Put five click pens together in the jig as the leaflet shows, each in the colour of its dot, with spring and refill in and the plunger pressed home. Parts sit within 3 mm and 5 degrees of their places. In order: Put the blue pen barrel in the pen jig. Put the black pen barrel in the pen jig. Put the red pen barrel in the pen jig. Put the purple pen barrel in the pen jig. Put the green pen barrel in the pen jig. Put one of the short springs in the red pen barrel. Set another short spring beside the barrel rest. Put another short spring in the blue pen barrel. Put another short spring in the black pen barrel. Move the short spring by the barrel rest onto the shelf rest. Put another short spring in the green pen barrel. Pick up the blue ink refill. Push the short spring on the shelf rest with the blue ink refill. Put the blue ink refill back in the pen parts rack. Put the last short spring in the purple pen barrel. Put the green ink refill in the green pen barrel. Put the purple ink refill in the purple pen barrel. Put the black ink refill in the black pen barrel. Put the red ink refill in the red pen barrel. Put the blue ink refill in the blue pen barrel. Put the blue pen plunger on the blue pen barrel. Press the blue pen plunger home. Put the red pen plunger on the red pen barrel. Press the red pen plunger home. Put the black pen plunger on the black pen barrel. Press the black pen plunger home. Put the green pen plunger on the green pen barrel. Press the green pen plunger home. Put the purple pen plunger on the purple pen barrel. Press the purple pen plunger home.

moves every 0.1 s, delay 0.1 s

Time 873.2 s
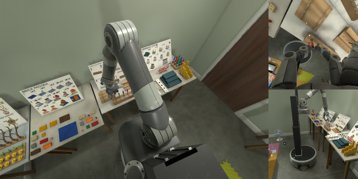C558 R452713372499599514546488588006t500484676i530625657m500513678r470620661e489554340 E480558

Rt500501500m500499500
Rt500503499i500499501m500495498r500504497
Rt500505497i500495505m500490495r500499500
Ri500492507r500495504
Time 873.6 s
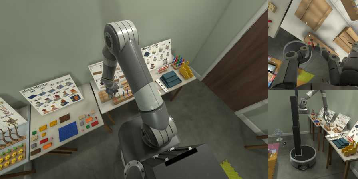C558 R452713372499599514546488588002t500486676i530625657m500512679r470620661e489554340 E480558

Rt500506497i500492507m500490496r500492506
Rt500506498i500492506m500491497r500492506
Ri500491507r500492506
Ri500493505r500492505
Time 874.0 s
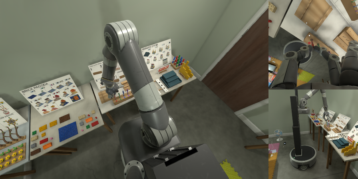C558 R452713372499599514546488588001t500487675i530616665m500511678r470614666e489554340 E480558

Ri500493505r500492505
Ri500496503r500493504
Rr500493504
hold
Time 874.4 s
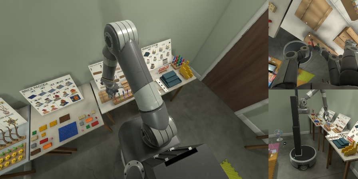C558 R452713372499599514546488588001t500487676i530608670m500511678r470605672e489554340 E480558

Ri500500499r500495502
hold
Rr500497501
R500498500r500496502
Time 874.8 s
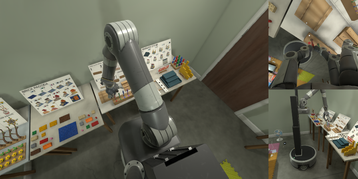C558 R452713372499599514546488588001t500487676i530604673m500511678r470598675e489554340 E480558

R500495500e500494500
R501493500e499493501
Re499495501
hold
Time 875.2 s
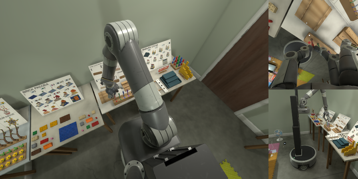C558 R453713372499599514546488588001t500487676i530602674m500511678r470595676e489554340 E480558

hold
hold
hold
hold
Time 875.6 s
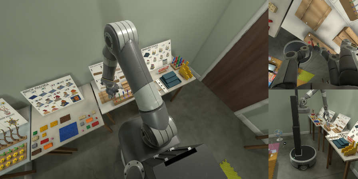C558 R453713372499599514546488588001t500487676i530602674m500511678r470594677e489554340 E480558

hold
hold
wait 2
R500501500
R500504500e500504500
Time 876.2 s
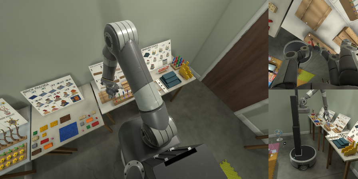C558 R453713372499599514546488588001t500487676i530602674m500511678r470594677e489554340 E480558

R500506500e501507499
R500505499e501505499
Re500502500
R500500500
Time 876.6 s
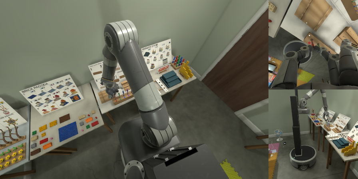C558 R453713372499599514546488588001t500487676i530602674m500511678r470594677e489554340 E480558

hold
hold
Ri500506497
Rt500503499i500503498m500496498
Rt500499500i500499500m500501500
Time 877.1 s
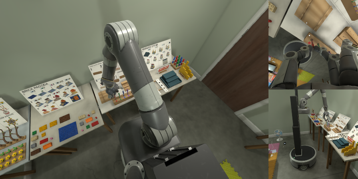C558 R453713372499599514546488588001t500487676i530604673m500511678r470594677e489554340 E480558

Rt500498500i500496502m500502500
Rt500497500i500499501m500503500
Rt500496500m500503500
Rt500495500i500507496m500505500r500510495
Ri500511493r500517491
